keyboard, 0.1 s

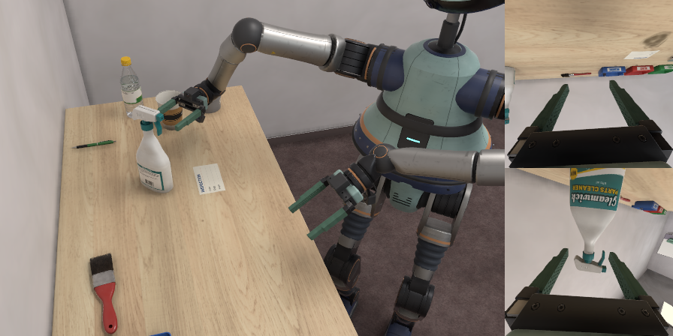R -240 785 1120, -55 0 -84, 84 0 -55, 80. L 117 811 764, -78 53 -34, 40 0 -92, 80. Camera 969, 0 65 76, 100 0 0

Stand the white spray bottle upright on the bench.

R> w1
